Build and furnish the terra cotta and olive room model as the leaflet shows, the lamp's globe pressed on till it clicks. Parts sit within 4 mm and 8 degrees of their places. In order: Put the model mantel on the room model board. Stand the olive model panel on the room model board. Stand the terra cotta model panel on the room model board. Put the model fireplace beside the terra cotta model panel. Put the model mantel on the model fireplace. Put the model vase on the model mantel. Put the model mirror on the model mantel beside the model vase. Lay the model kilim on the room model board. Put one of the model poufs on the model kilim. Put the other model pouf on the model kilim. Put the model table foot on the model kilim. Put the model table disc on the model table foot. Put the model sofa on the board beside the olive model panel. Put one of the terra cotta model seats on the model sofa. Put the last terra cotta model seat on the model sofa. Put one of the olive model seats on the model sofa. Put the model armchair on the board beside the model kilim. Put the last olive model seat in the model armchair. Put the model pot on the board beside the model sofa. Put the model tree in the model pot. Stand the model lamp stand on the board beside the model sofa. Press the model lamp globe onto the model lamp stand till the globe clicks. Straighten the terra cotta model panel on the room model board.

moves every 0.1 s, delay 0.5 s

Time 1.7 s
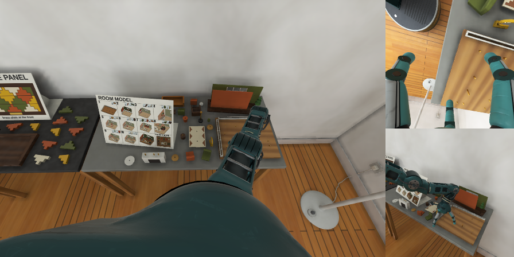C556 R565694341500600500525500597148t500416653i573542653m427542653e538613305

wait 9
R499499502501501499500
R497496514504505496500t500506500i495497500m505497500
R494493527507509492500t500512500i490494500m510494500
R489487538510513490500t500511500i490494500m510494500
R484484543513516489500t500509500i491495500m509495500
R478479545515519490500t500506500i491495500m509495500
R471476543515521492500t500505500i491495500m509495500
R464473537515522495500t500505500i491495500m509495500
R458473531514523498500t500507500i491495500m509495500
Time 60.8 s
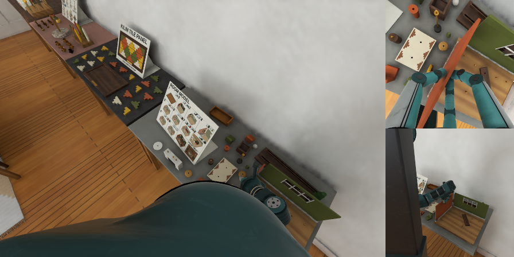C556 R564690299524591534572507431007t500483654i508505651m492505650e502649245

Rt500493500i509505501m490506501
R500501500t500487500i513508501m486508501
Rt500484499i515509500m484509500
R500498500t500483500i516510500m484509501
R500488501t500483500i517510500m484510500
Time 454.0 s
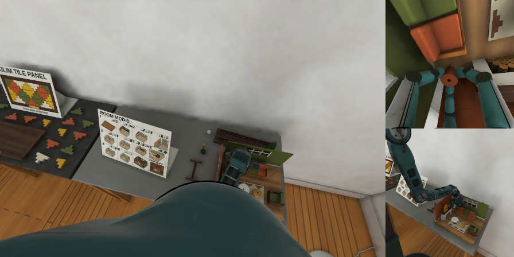C556 R553715339483596521415496447025t500479652i518510652m481511652e513647263

R500501500i490493495m509493495
R499502500i490493495m509493496
R500503500i490493495m509493496
R500504500i490493495m509493496
R500505501i490493495m509492496
R500505500i490493495m509492496
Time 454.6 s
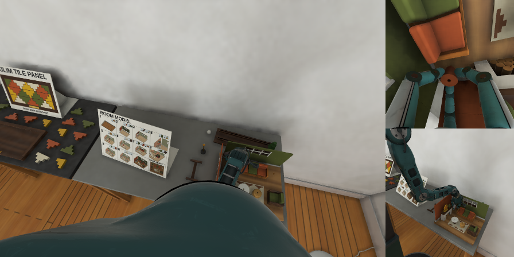C556 R553717339484597520415497448025t500479652i518510652m481511652e513647263

R500505500i490493495m509492496
R500505500i490493495m509492495
R500503500i490493495m509492495
Ri490493495m509492495
R500500500t500508497i490493495m509492495
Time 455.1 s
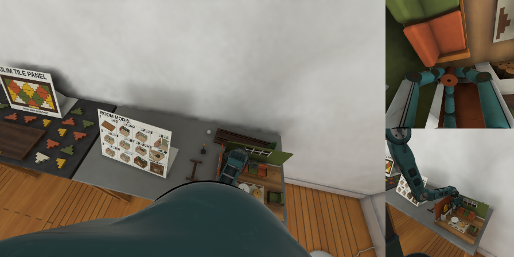C556 R552719339484597520415497447025t500479652i518510652m481511652e513646264

Ri490493495m509492495
Ri490493495m509492495
Ri490493495m509492496
Ri490493495m509492496
Ri490493495m509492496
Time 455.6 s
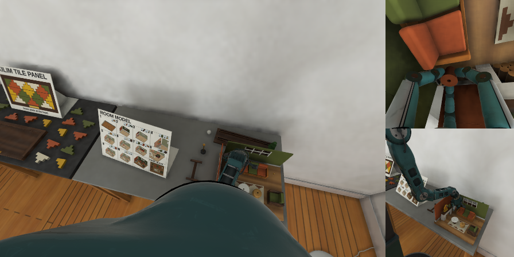C556 R553720340485597520415497448025t500479652i518510652m481511652e514646264

R500501500501500501500t500505498i494496497m505496497
R501501500505500503500t500501500i499500500m501499500
R501501499508500504500t500499500i501500500m499500500
R501501499510500504500t500498500i501501500m499501500
R501500500508500504500t500498500i502501500m499501500
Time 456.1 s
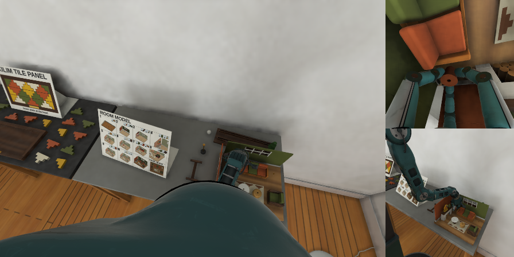C556 R553720340485597520415497448025t500479652i517510652m481511652e514646264

R500500500504500502500t500498500
Rm499501500
R500500501
Ri501501500
Rt500499500
